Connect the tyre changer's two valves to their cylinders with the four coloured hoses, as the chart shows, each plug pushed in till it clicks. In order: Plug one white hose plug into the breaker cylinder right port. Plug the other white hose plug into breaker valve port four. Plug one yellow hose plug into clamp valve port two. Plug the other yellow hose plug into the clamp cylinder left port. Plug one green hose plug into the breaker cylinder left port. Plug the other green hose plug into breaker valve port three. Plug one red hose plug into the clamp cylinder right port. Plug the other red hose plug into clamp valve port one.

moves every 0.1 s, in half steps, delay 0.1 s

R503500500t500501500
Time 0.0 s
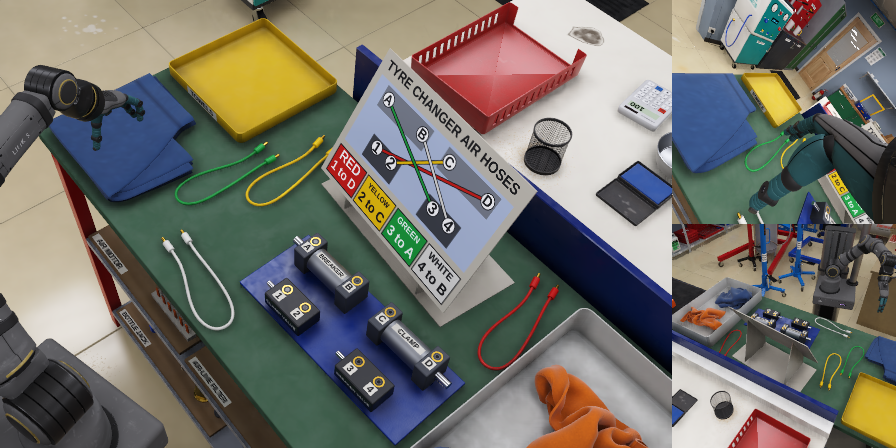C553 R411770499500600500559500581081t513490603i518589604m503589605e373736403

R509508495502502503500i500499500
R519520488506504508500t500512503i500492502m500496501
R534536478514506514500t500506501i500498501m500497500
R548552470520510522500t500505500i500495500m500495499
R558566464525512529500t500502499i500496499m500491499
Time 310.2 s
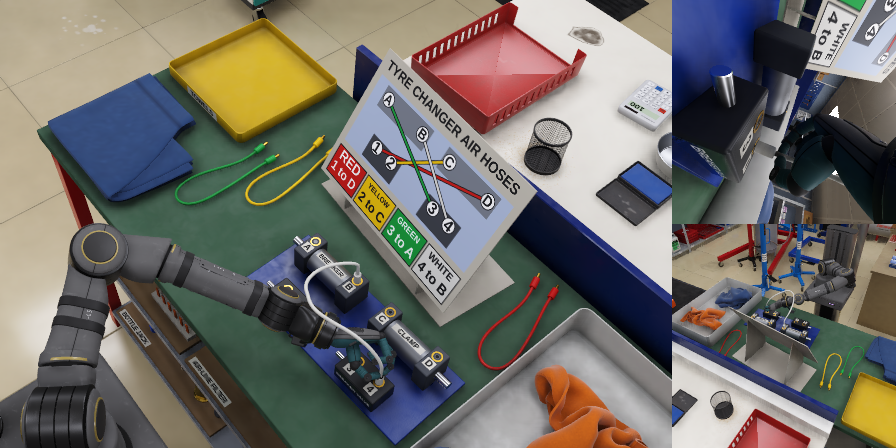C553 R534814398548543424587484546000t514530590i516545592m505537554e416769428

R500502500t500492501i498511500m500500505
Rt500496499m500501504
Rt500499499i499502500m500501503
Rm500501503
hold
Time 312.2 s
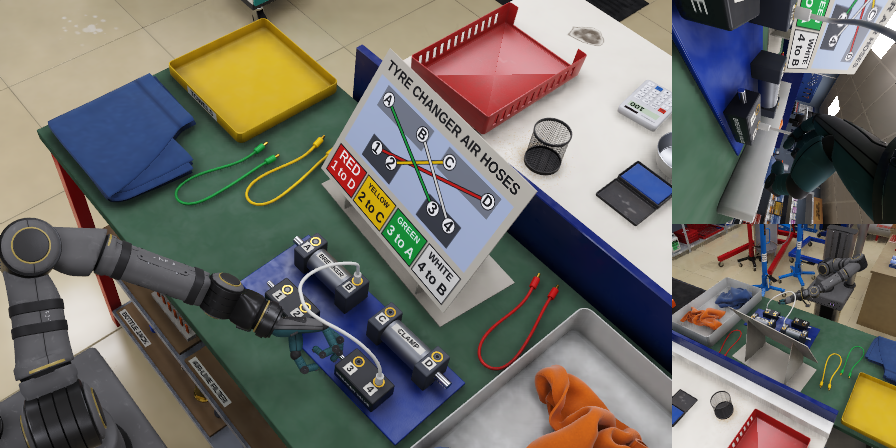C553 R506808401544554428590478539013t514522590i514557591m505537563e391750416

R444482526518508501500
R457486523514506502500
R474490515
hold
R497498502
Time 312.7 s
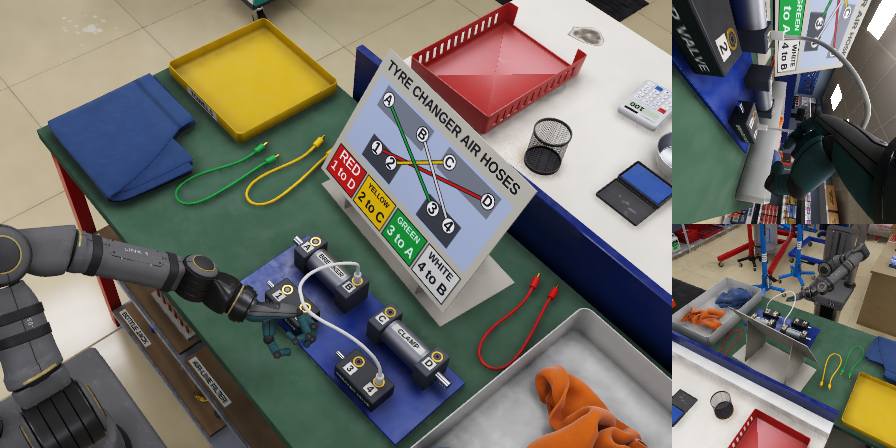C553 R497805405541561432591475532013t514522590i514557591m505537563e387743408

R500500500500502500500
hold
hold
hold
R490500513504498505500t500501500i500498500
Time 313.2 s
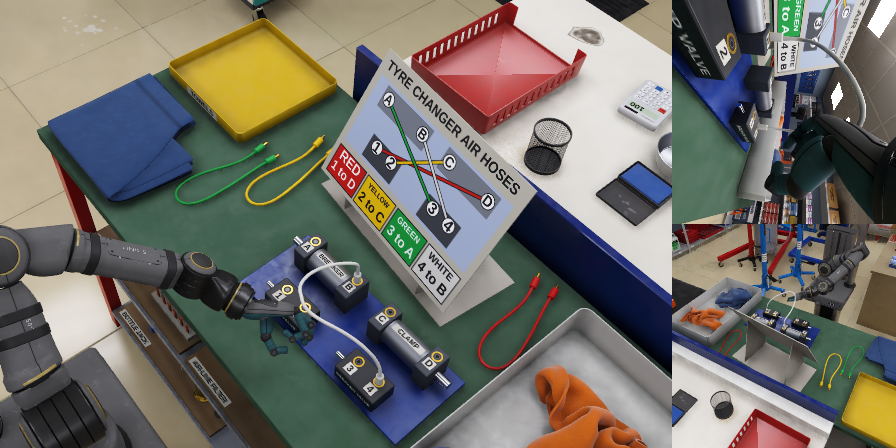C553 R496805405540562432592475531013t514522590i514557591m505537563e387743408

R475498530509494508500t500502500m500500499
R457498555517490515500
R442496571522486521500i500498500
R433498586524484524500i500499500m500500501
R432498595527482527500t500501500i500498500m501500500
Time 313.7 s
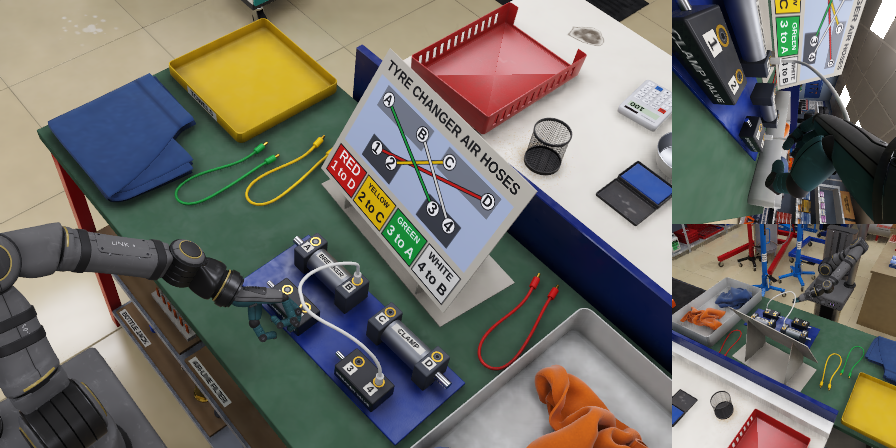C553 R489805414538570440592479534010t514524590i514555591m505537562e386738402

R434496600528480529500t500499500i500501500m500500501
R438494605528480529500i500501500
R442494607527482527500i500501500e538466465
R444496610525482526500
R451502612524484524500
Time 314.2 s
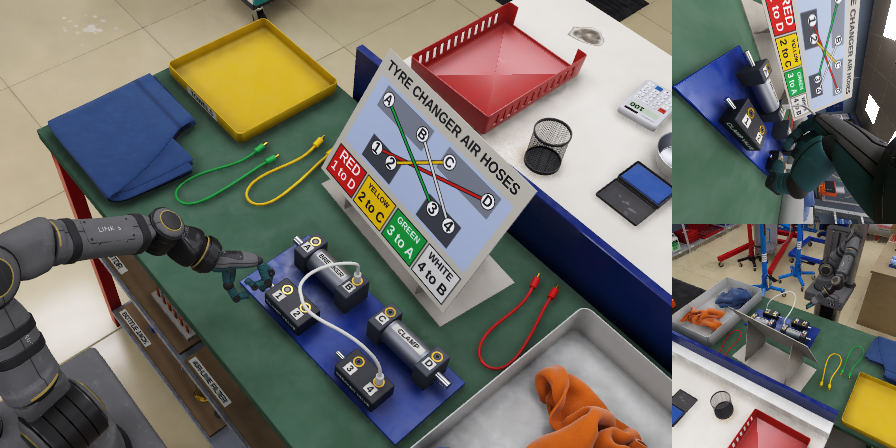C553 R475805437530587460589489544011t514523590i515556591m505537563e392729391

R459508616524484524500
R466512618523484523500
R471512622523484523500
R476514621523484523500
R481514622523484523500
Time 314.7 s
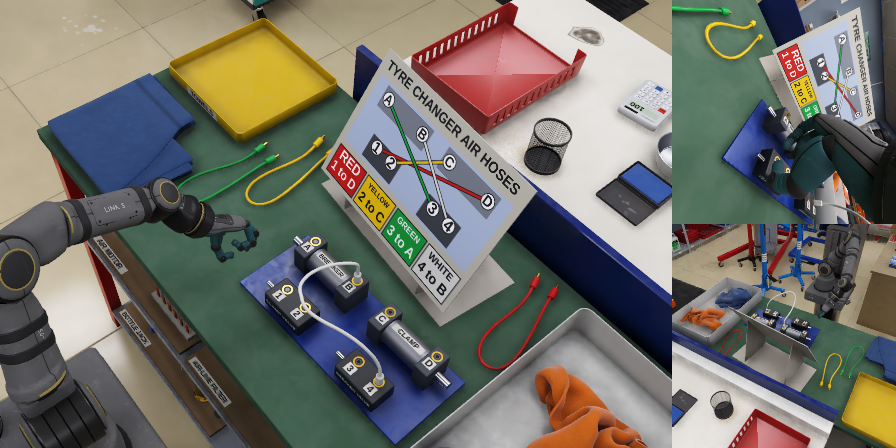C553 R468807458521594474586495551011t514523590i515556591m505537563e396729395

R487520620524486524500
R495524619523486523500e533536561
R502532618520488519500e526552571
R509538618518488516500e521566578
R513548617516490513500e520582581
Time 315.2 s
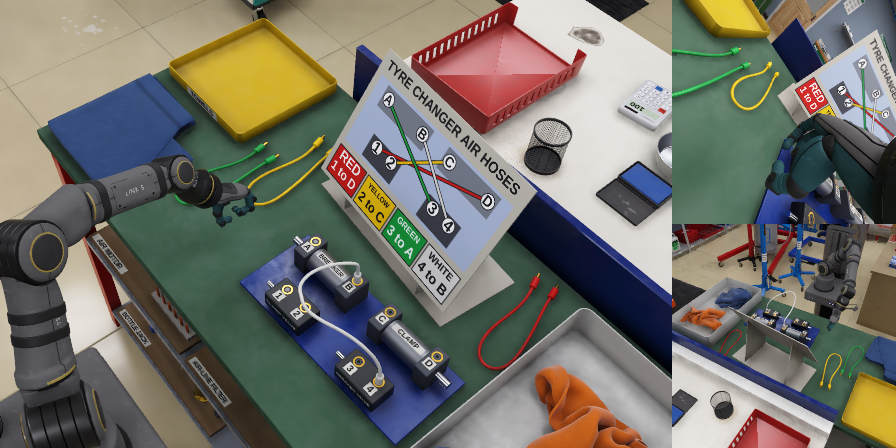C553 R466812484508599490581500559011t514523590i515556591m505537563e402738409

R516556614514490512500e525594580
R516566610514492512500e528602575
R515572600513492510500e531606568
R512572577511494507500
R508566552
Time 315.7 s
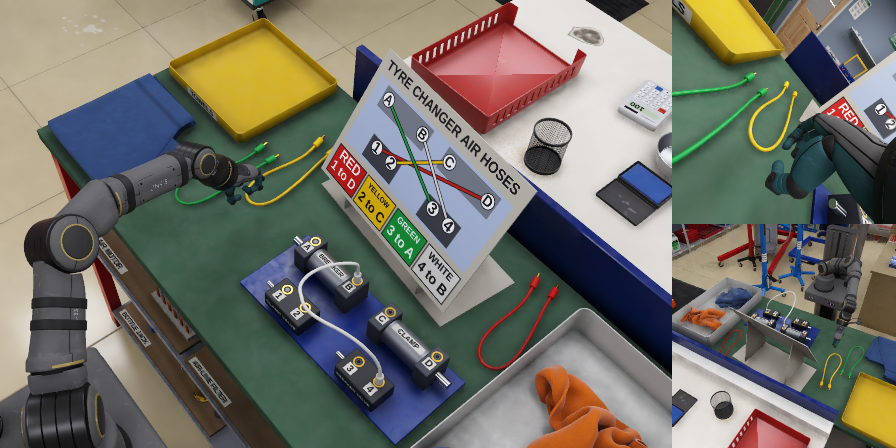C553 R468822504501600498578501562011t514523590i515556591m505537563e406753421

R505548529504498502500
hold
hold
hold
hold
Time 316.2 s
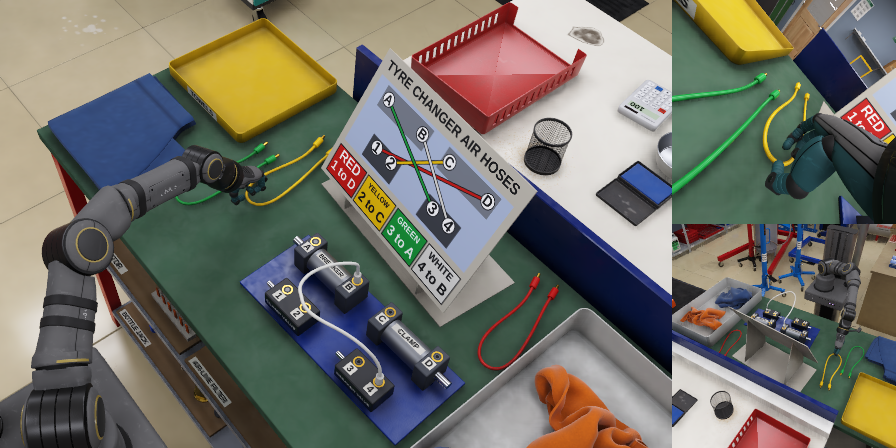C553 R468830509500600500577500563011t514523590i515556591m505537563e410762426

hold
R502502499
R500506497
R500510497
R500512497
R502512499
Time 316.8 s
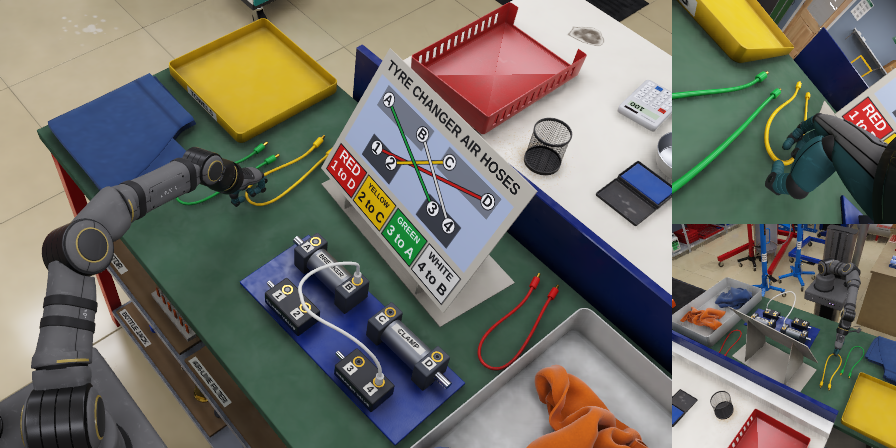C553 R468831509500600500577500563011t514523590i515556591m505537563e409763426

R502514499
R502514499
R500514497
R500510497
hold
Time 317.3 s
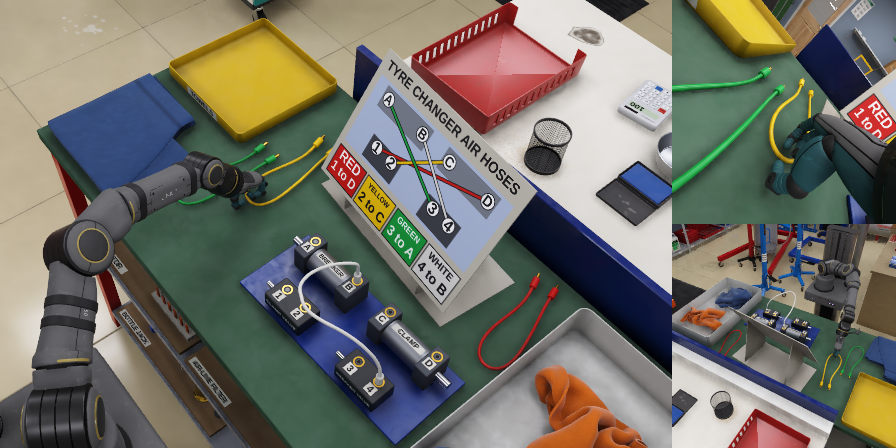C553 R468834509500600500577500563011t514523590i515556591m505537563e409764426

hold
hold
Rt500503500i500496500
R502500499t500504500i500495500
hold
Rt500503500i500495500
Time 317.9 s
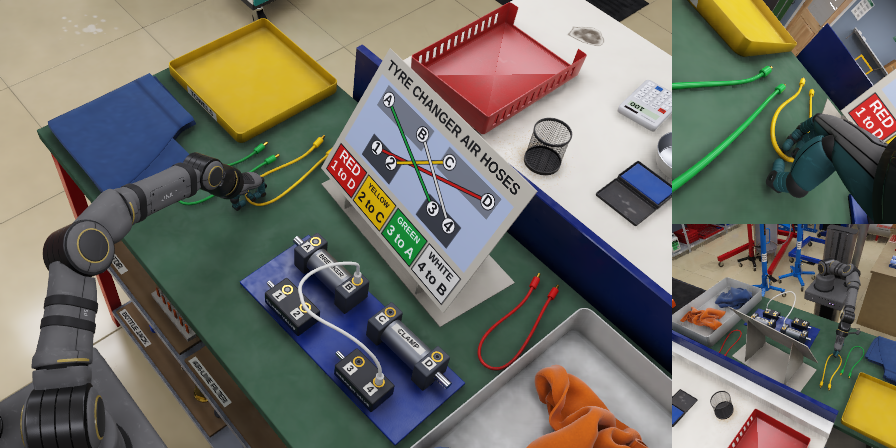C553 R468834509500600500577500563006t514526590i515552591m505537563e409764426

Ri500495500
Rt500502500
Rt500502500i500495500
Rt500503500
Rt500504500i500496500
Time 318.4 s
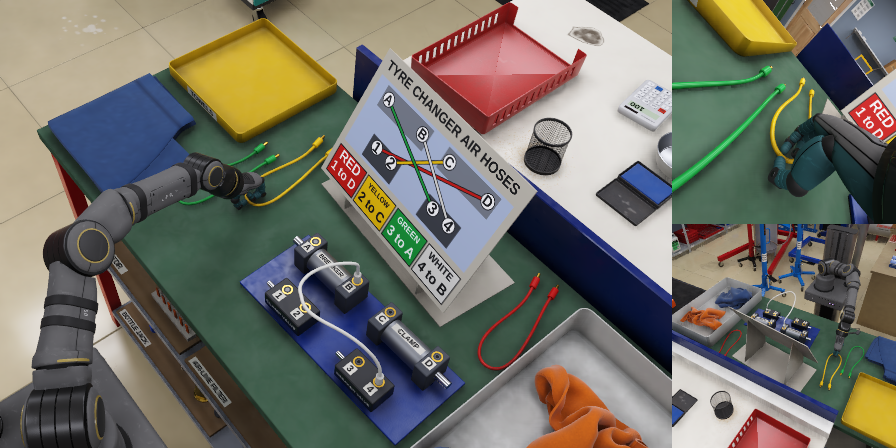C553 R468834509500600500577500563000t514529590i516545591m505536563e409764426

Rt500504500i501496499
Rt500504500i501495499
Rt500501499i500499499
Rt500504498i500496498m500500499
Rt501506497i501494497m500500497
hold
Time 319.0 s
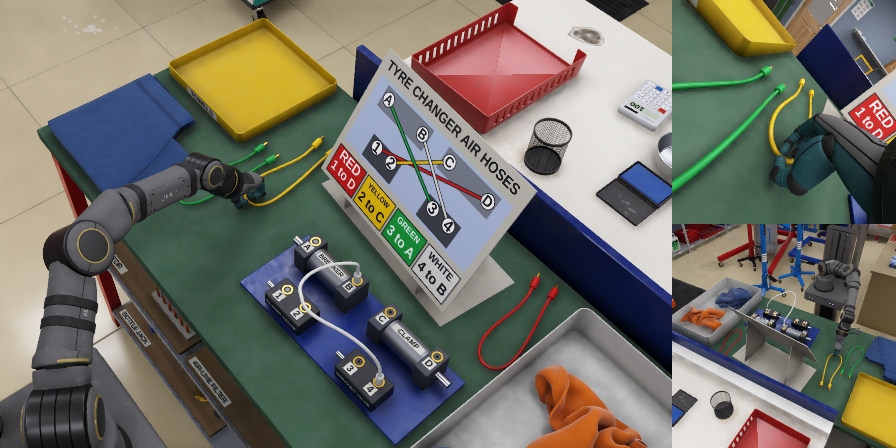C553 R468834509500600500577500563000t514530591i516545592m505537562e409764426

Rm500500497
Rm500500497
hold
R502502499m500500497e490514503
Re479526506
Rm500500497e472536510
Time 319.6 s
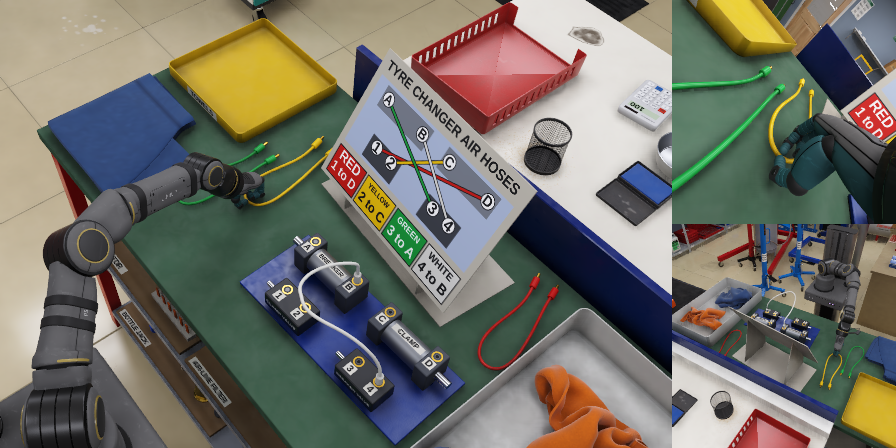C553 R468834509500600500577500563000t515530591i516545592m505537557e409765427

Re469542509
Rm500500498e469548509
R495500494m500501498
R488496484e466514499
R478492469500496500500
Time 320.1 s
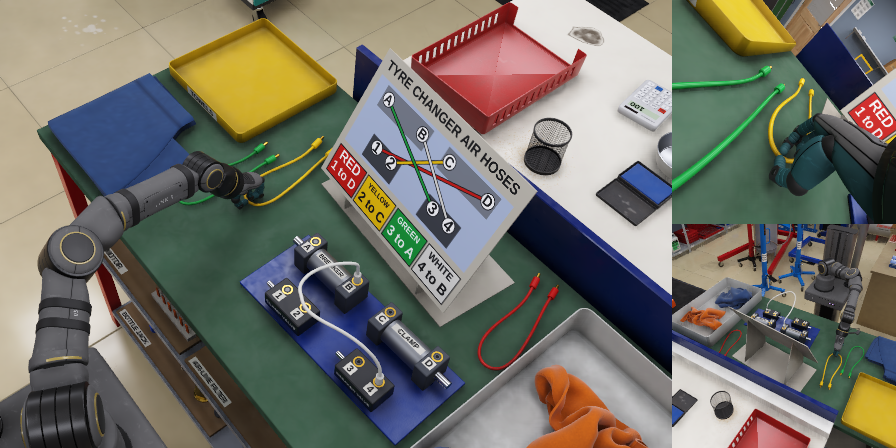C553 R468834509500600500578500563000t515530591i516545592m505537553e404772428

R470490452500490500500
R466490440500484500500
R464494432498482501500
R465498426498480501500
R466498422498480501500
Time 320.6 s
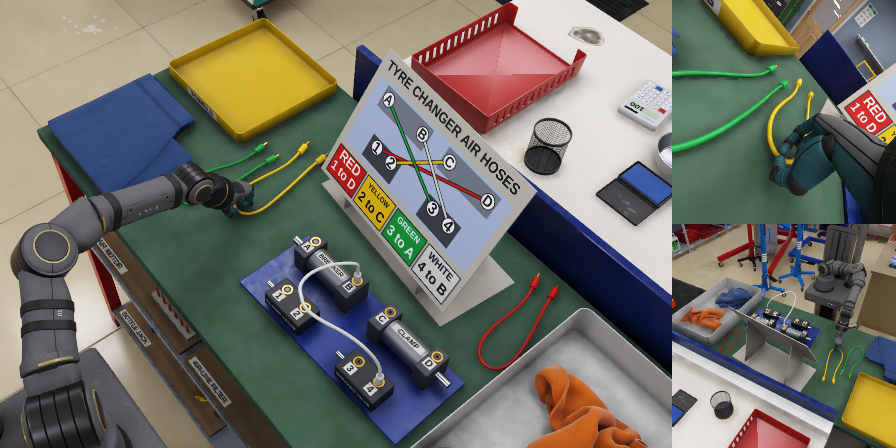C553 R462833499500600500572500569000t515530591i516545592m505538553e394761423

R466500422498480501500
R465500420498480501500
R467500419498482501500
R468500421498486501500e503428449
R471502421498490501500
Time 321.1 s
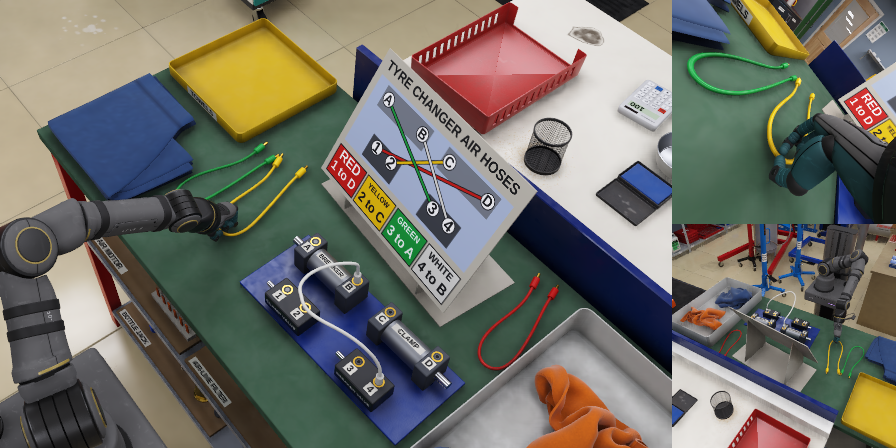C553 R456833486499600500563500577000t515530591i516545592m505538553e393748415

R470502424497490500500
R472502423497492500500e508446448
R472502420498492501500e496458450
R474502419498492501500e487466452
R474502419500492500500
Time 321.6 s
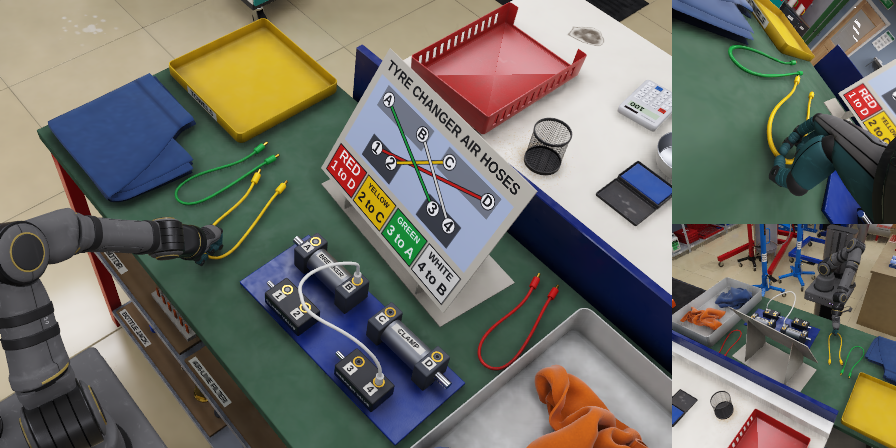C553 R449833470499600500558501582000t515530591i516545592m505538553e394735403

R479502428500492500500
R481502441500492500500
R488500459
R494500477
R499500488
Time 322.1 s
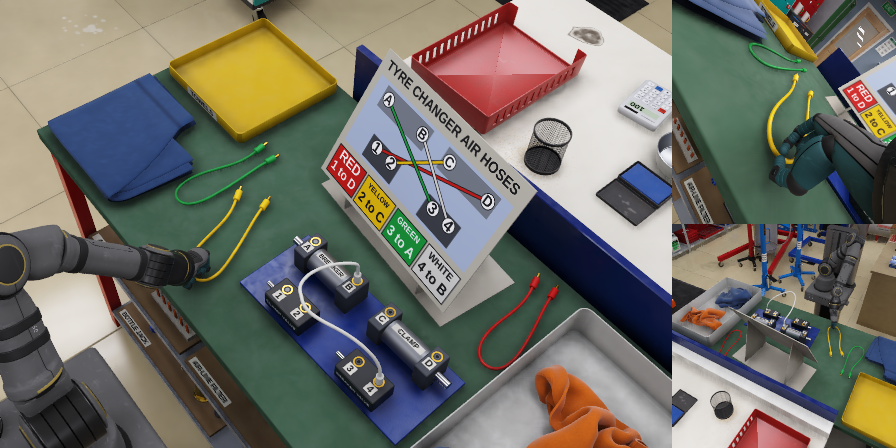C553 R445833458499600500554500584000t515530591i516545592m505538553e391732397

hold
hold
hold
R502502499
R503504500t500503498i500499498m500500502
Rt500497499i499506499m500498506
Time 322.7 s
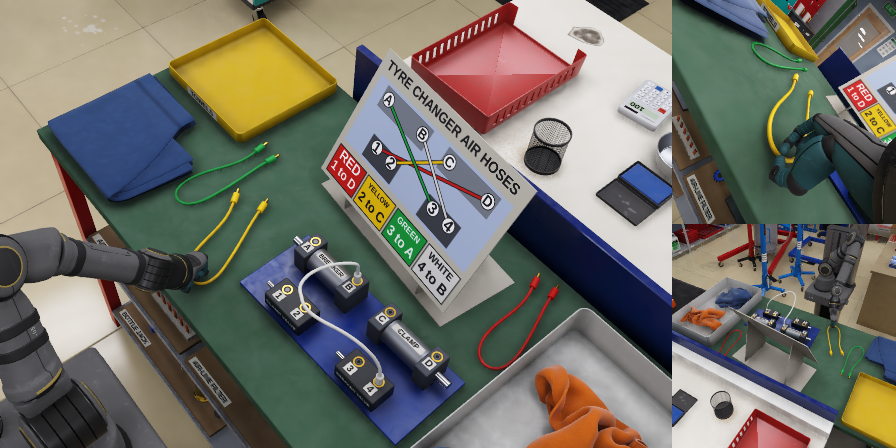C553 R445833457499600500554501584000t515530591i516545592m505538553e390732397

Rt500493500i499510499m500500507
R502502499i499510500m500500506
Rt500495500i499506500m500500504
Rm500500503
hold
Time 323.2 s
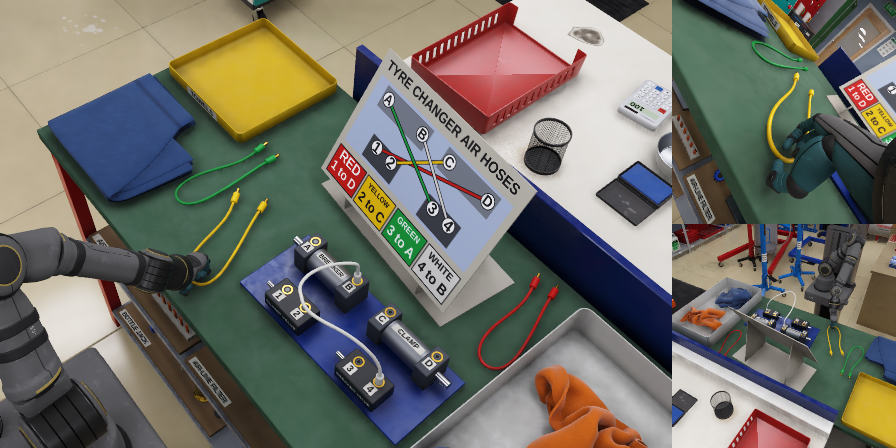C553 R445834457499600500554501584010t515524591i515555591m505537561e390733397

R503496500m500500501
R503484500
R504470502500502500500
R507460505501510502500e539464462
R513454510504520502500
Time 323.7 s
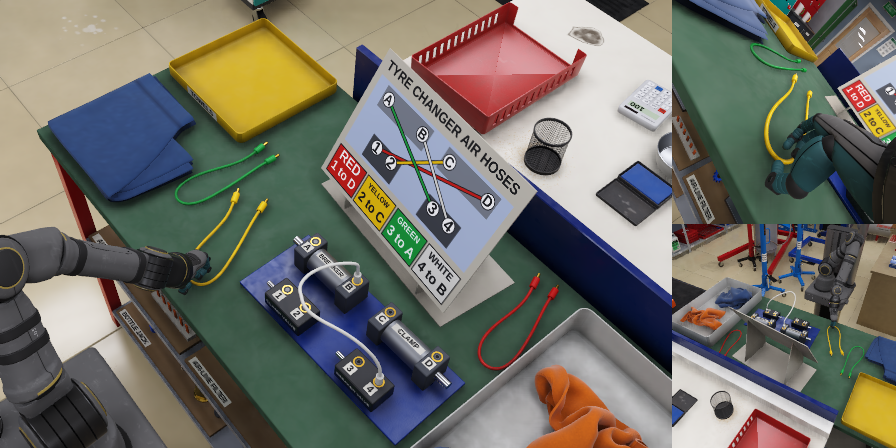C553 R445831457499600500555501584011t515523590i514556591m505537562e393729394

R518458516506530501500
R520464522508538501500
R524468527508542501500
R525470531510544503500
R530474535510546503500
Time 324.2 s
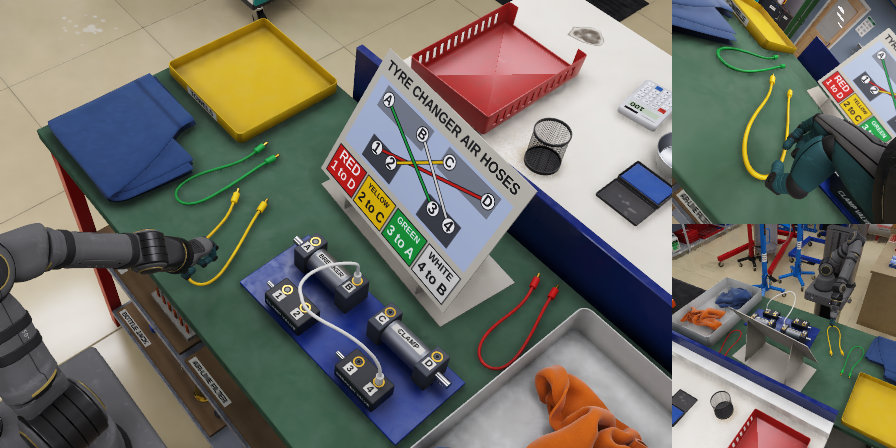C553 R448824461498600504571498571011t515523590i514556591m505537562e387732394

R531478536510546503500
R534482540510546503500
R536486543510546503500
R538490544510544503500
R538492544508544501500
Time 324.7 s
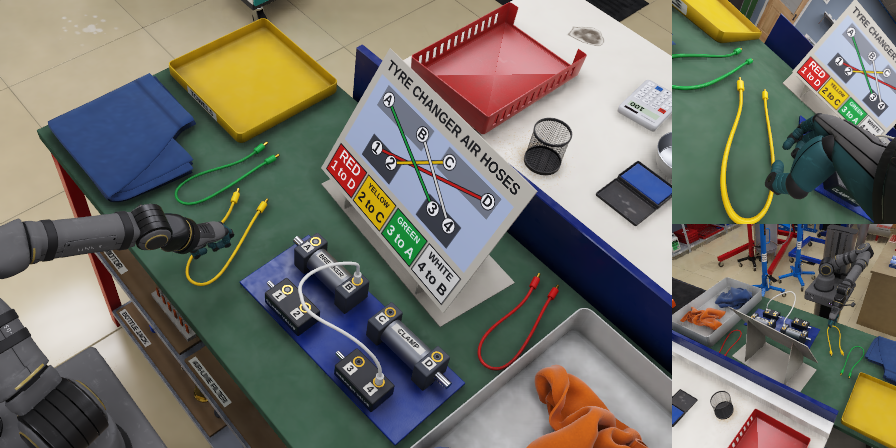C553 R454820469499599510589496546011t515523590i514556591m505537562e374748404

R535496544508544501500
R532498544508546501500
R530500545510546503500e518558542
R530502545510546503500e528544539
R530504545510544503500e535534538
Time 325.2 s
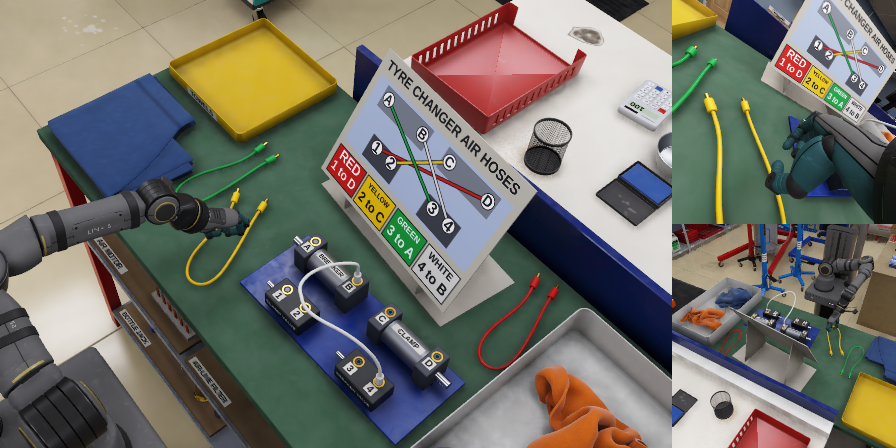C553 R461820479502599516599496515011t515523590i514556591m505537562e375764415

R529506546510544503500e541534539
R527510547510544503500e545532538
R527514550510546503500e554530536
R528516552511546501500e563530537
R529518553511546501500e573530537
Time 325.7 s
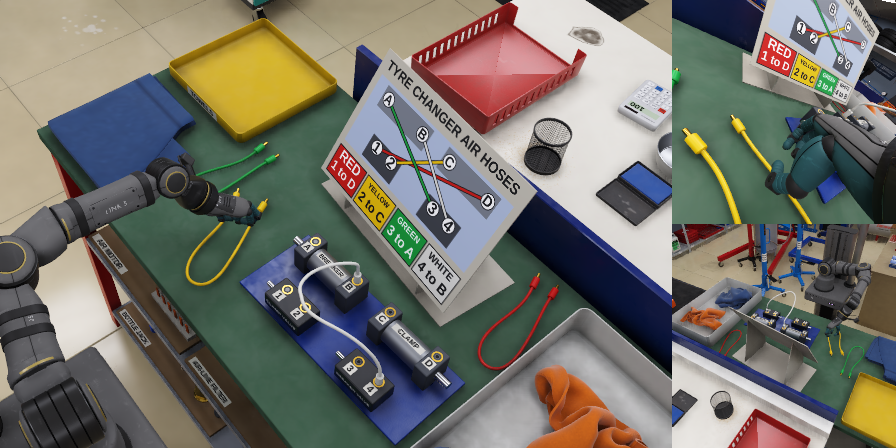C553 R466821487505598520599498488011t515523590i514556591m505537562e382769421

R529520553508544501500
R529522553510544503500e593532534
R524522547508538501500
R520518535508530501500
R512510521506520501500
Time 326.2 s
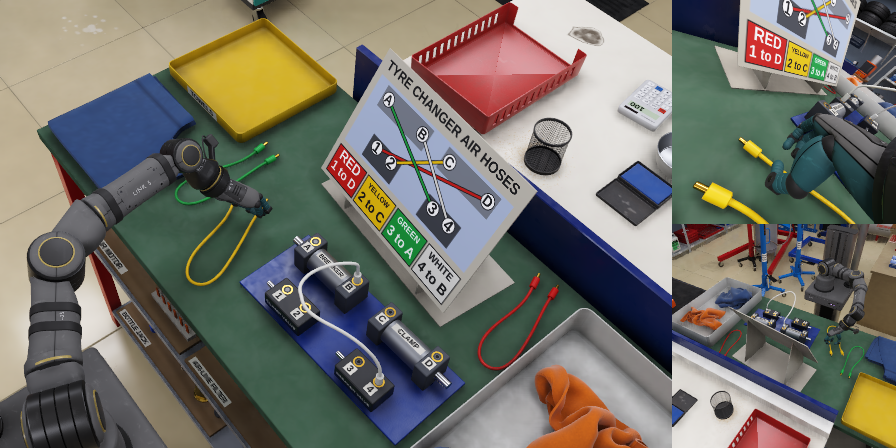C553 R471825498511597524591500460011t515523590i514556591m505537562e398776428

hold
hold
R503500500
hold
hold
hold
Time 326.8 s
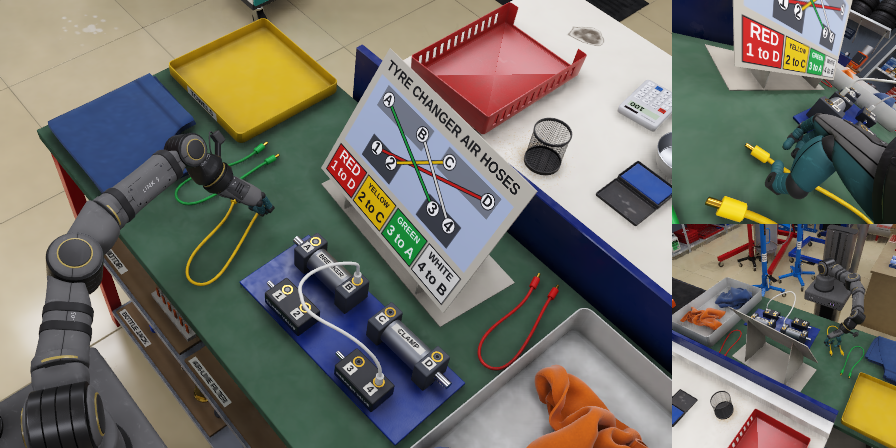C553 R472827500512596525589501454011t515523590i514556591m505537562e404778429

Re502492499
R502502499500498500500
R503506498
R504512499500496500500
R504514499502496499500e497496500
R504516499502496499500
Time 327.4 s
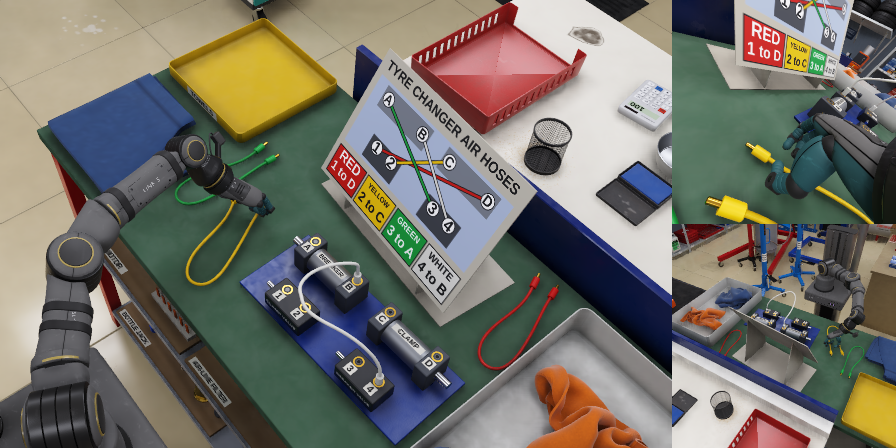C553 R472827500512596525589501455011t515523590i514556591m505537562e404778429

R502516499502496499500
R502516499
R502514499
R502514499500498500500e500498500
R502514499
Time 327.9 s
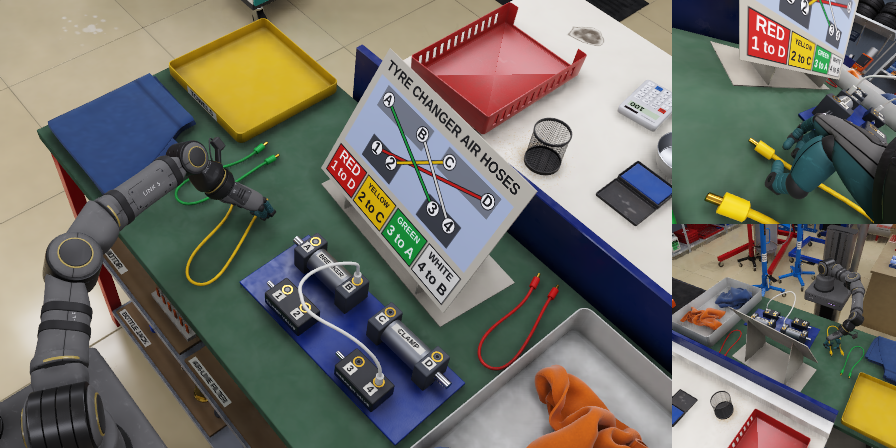C553 R473831500512596526590500457011t515523590i514556591m505537562e403778429

R502514499
hold
hold
hold
R502500499
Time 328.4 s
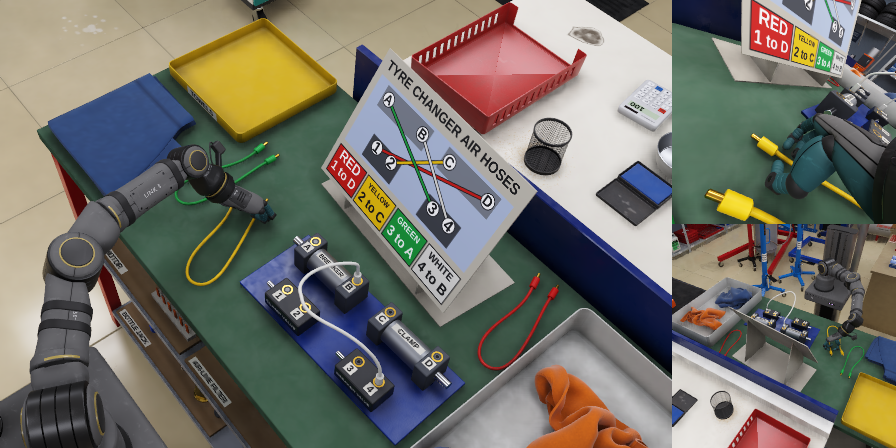C553 R473833500512596526590500457011t515523590i514556591m505537562e404778429

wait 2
Rt500505500i500495500e504492499
hold
R502500499i501495500
Ri501495500
Ri501495500
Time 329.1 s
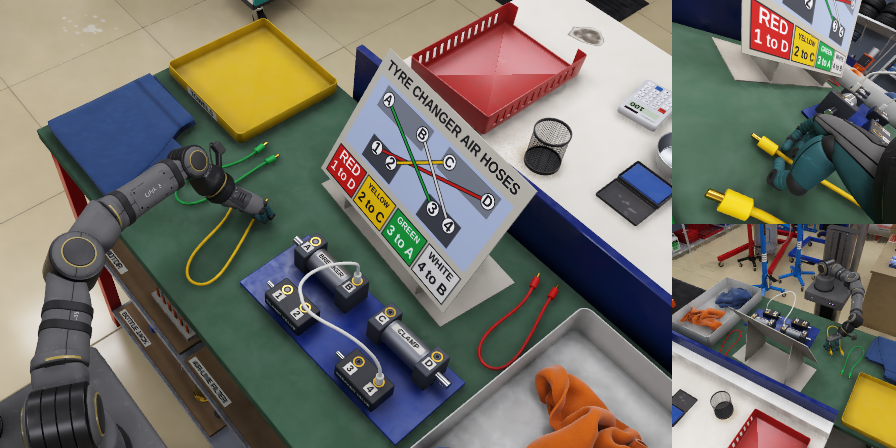C553 R473833500512596526590500457004t515528590i515551592m505536562e404777429

Rt500501500i500495500
Rt500503500i500495500
Rt500503500i500495500
Rt500504500i501495499
Rt500505499i501495498
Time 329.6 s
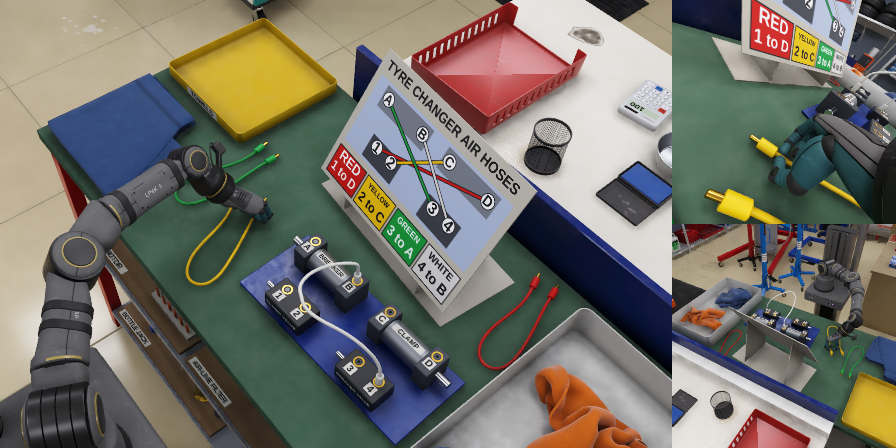C553 R473833500512596526590500457000t515530591i516545592m505536562e404777429

Rt500501499i500499499
Rt500503498i500496498m500500499
Rt500506497i501494496m500500497
Rt501508496i502492495
Rm500500497
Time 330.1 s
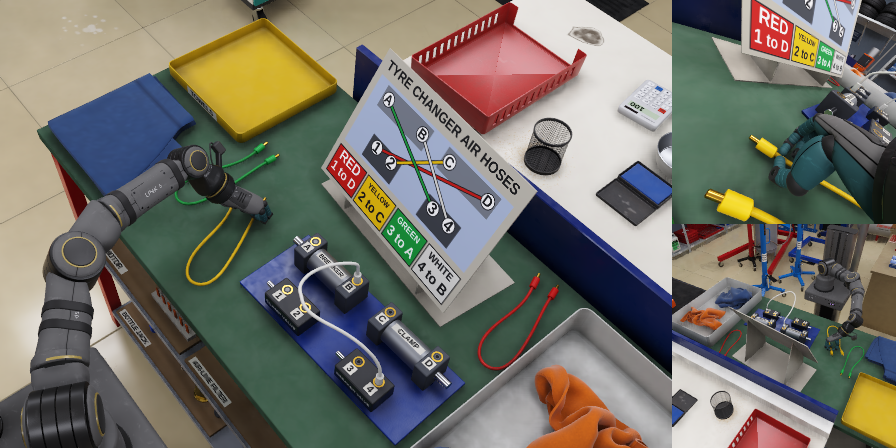C553 R473833500512596526590500457000t515530591i516544592m505536561e404777429

Rm500500497
hold
Rm500500497
hold
R499492498m500500497
R499478498e502478496
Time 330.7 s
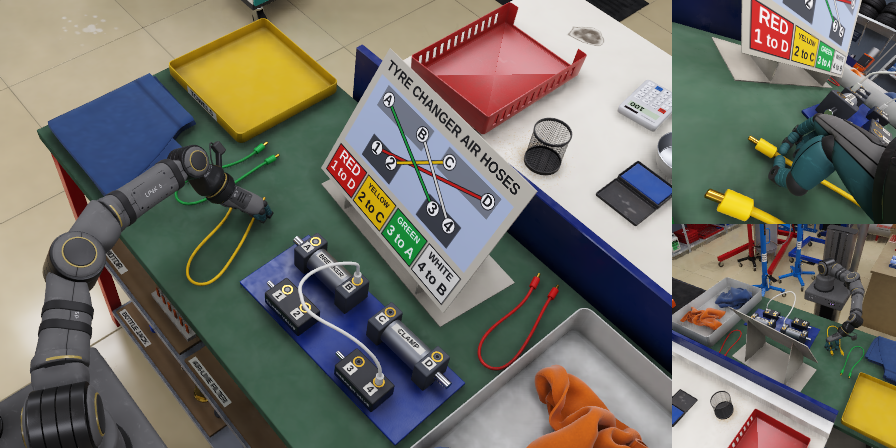C553 R473833500512596526590500457000t515530591i516544592m505537556e404777429

R498462494498502494500m500501498
R500446487493504485500
R501440476487506474500m500501499
R506440465482508468500e469488494
R511442456480508462500
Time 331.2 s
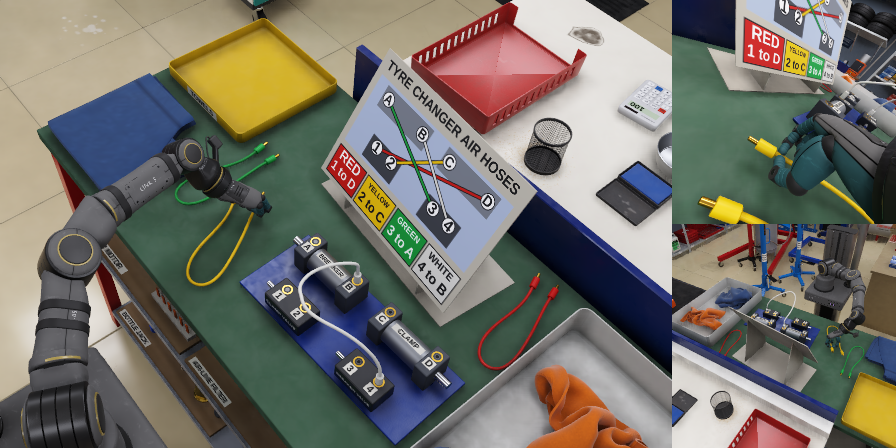C553 R473827498518596523590494456000t515530591i516544592m505538553e402774428

R515446448479510461500e464488490
R514456453481508466500
R511470469487506477500
hold
hold
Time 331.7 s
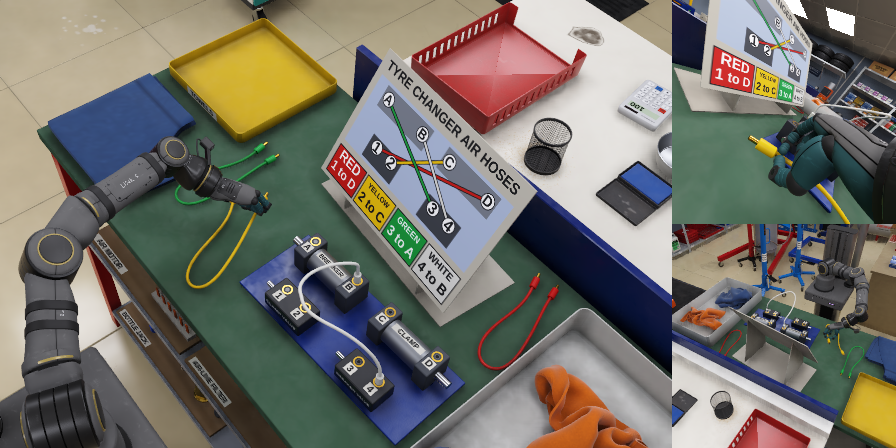C553 R476817489541591509583468454000t515530591i516544592m505538553e396772427

hold
hold
R506486485491502489500e499496498
R510472471482506481500
R513460462473510475500e499500498
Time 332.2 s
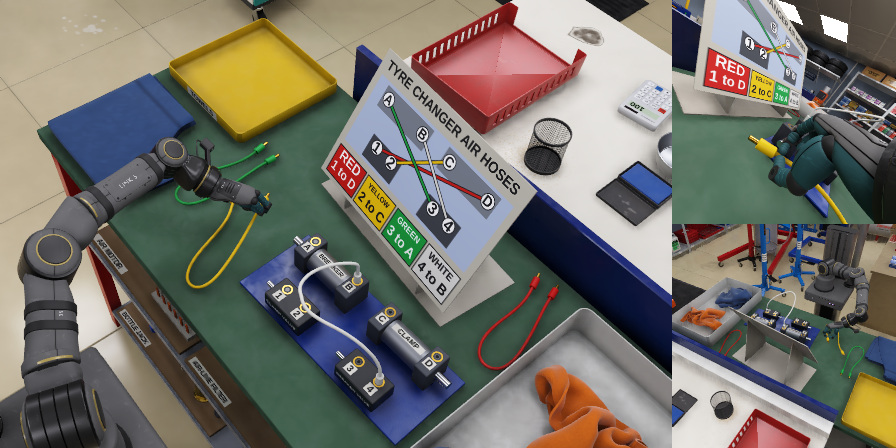C553 R476816489543590507582465454000t515530591i516544592m505538553e396772427

R513454459467512475500
R515454458465512474500e507502502
R515454458462512474500
R515454458462512474500e508504504
R513456459462514474500
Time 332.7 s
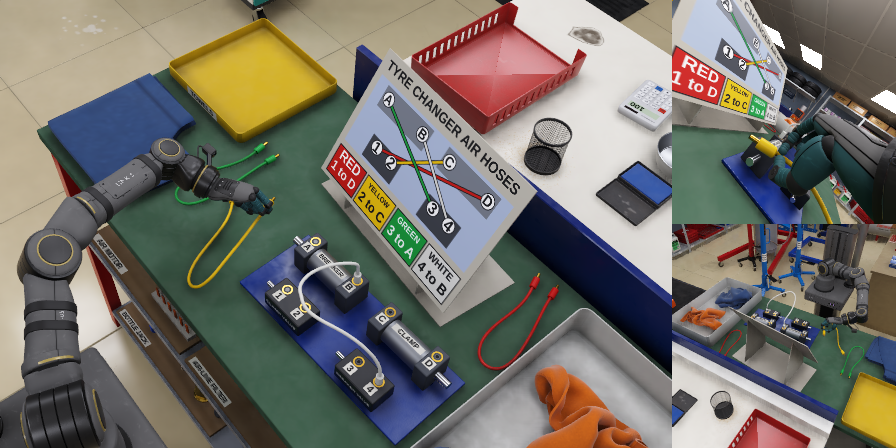C553 R479807479558580484570441459000t515530591i516544592m505538553e396773427

R515460460462514474500e511510504
R513466462463514476500
R514472463461512480500e511508504
R516478465460510485500
R517480466458508495500
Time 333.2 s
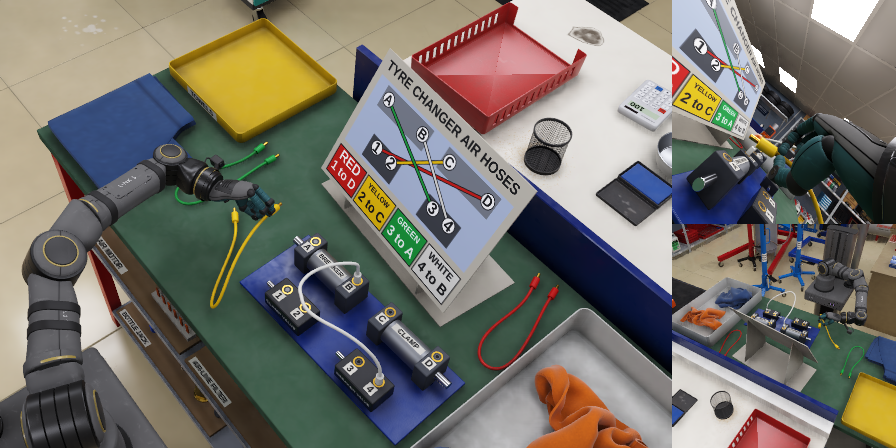C553 R482799472567564462557424470000t515530591i516544592m505538553e397774427

R515482468456508502500
R515484470455508508500
R515486470455506510500
R516486472455506510500
R516486472455506510500
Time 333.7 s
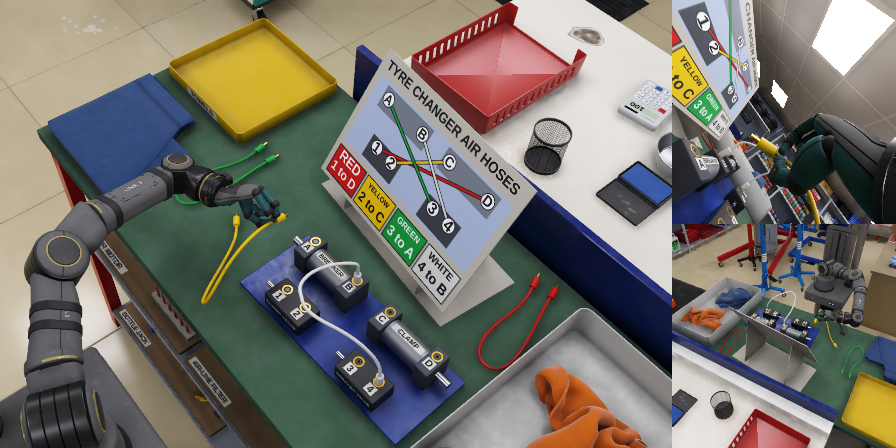C553 R484796465564550442556418491000t515530591i516544592m505538553e398775428

R515488473455506510500
R516488475455506510500e502494499
R515492473456506512500
R516492475456506512500
R516496475456506512500
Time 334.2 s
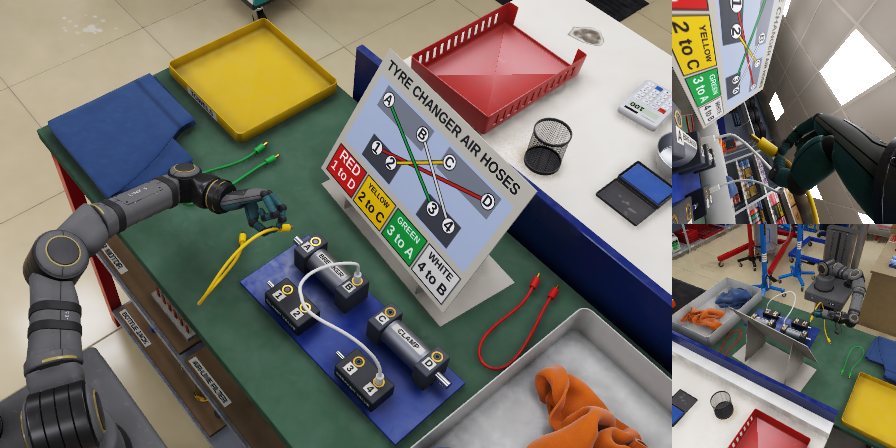C553 R487793459558533425563423515000t515530591i516544592m505538553e398774427

R514498476456506512500
R514500476458504515500
R511500476462500520500
R511500479467496529500
R511500479470494534500
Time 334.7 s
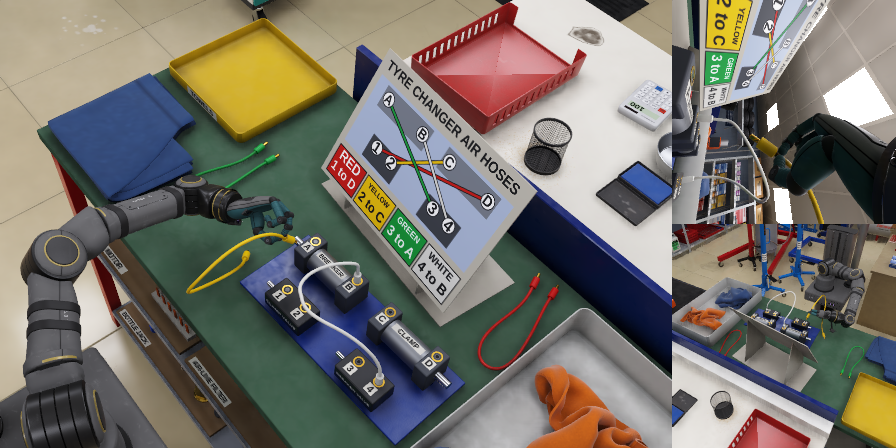C553 R489792455554516417570437533000t515530591i516544592m505538553e396772427

R512502480474492538500e489444483
R511502481475490540500
R509504483477490539500
R508506484477490539500
R508508484477492539500
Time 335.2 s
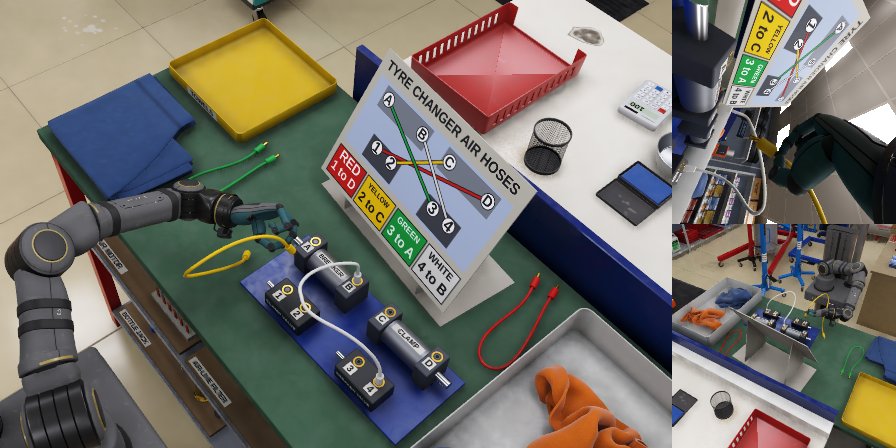C553 R491792451554515417580460545000t515530591i516544592m505538553e394764424

R509510483475492540500
R509512483475492540500
R509512483475492540500
R512512483475492540500
R514512479477490539500
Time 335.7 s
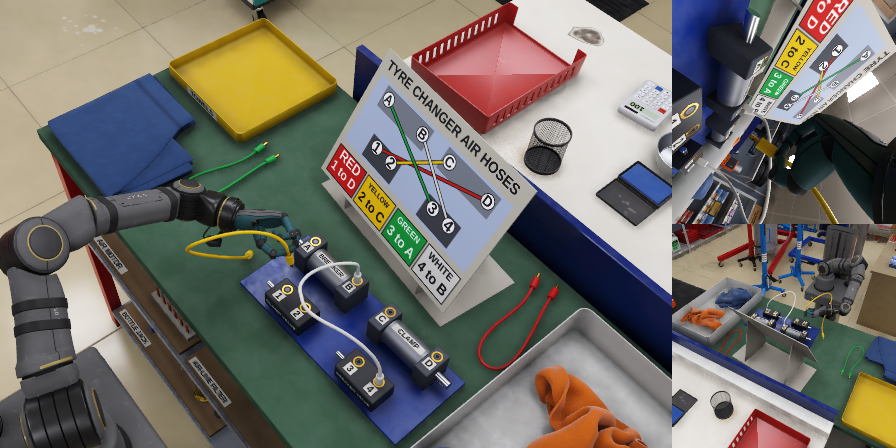C553 R492794449555515418584490554000t515530591i516544592m505538553e395755420

R517514476477490539500
R520516474478492540500
R525524470484496538500
R530530466490500533500
R530534466499504524500e524496501
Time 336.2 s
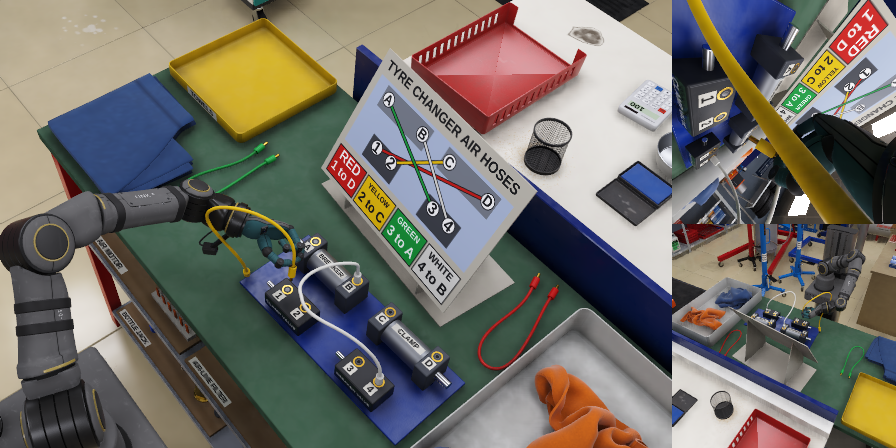C553 R495798444555517418579520558000t515530591i516544592m505538553e400747417

R525532470502506516500
R517522479503504510500
R510512487
hold
hold
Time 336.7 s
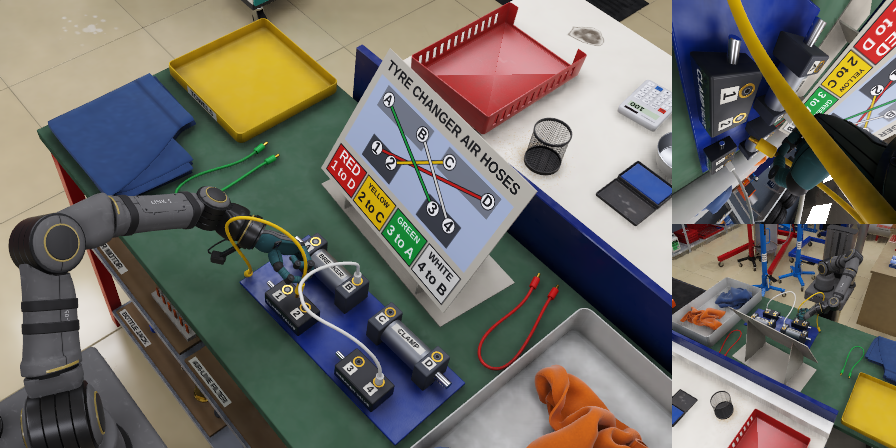C553 R499803439551523417578529556000t515530591i516544592m505538553e404747417

hold
R504500499503502498500
R506500498506502495500
R508504494511504489500
R511506491516506485500
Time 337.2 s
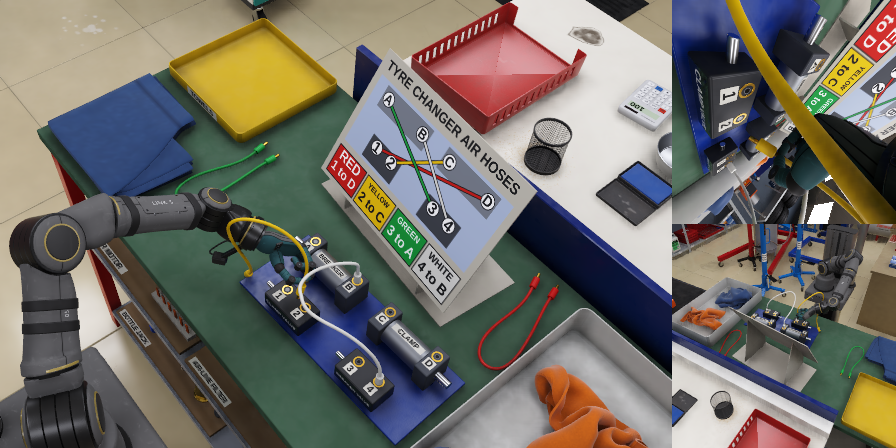C553 R500804439551524417578527556000t515530591i516544592m505538553e404747417

R510510490518506481500
R510514490518506481500
R507518489518506481500
R507522489518506481500
R505522491516504485500
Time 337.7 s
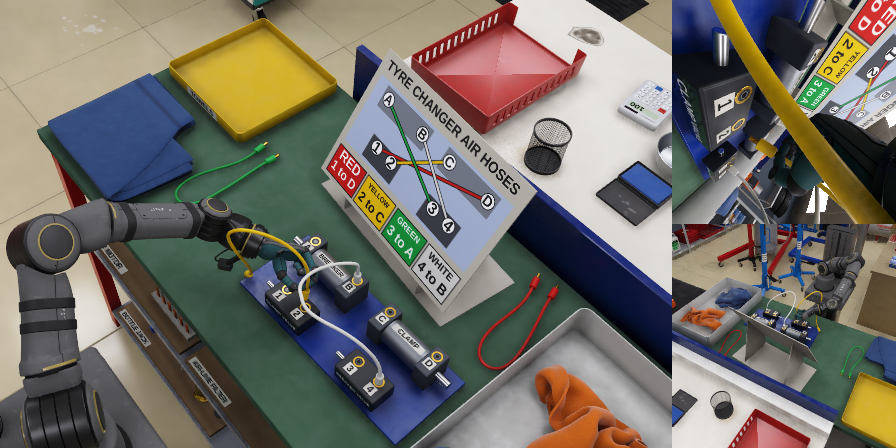C553 R501806437550527418583511555000t515530591i516544592m505538553e401751419

R505520493511504489500
R503514495508502494500
hold
hold
R502500499
